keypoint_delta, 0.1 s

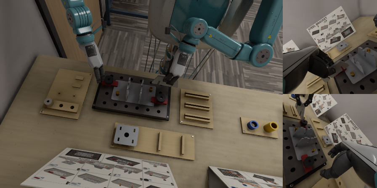R -120 645 453, 0 100 0, 38 0 -93, 56, tips 15 11 124, 21 83 126, 4 82 126. L 166 627 427, -20 98 3, 13 0 99, 1, tips 15 -36 124, 23 -53 125, 7 -53 125. Base. Camera 800, 8 87 48, 100 -10 0

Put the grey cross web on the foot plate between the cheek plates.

R500500501499500503502500495t500499500i500500500m500500500 L456497501499499495500499504t501489497i499505498m499506497 B500500500
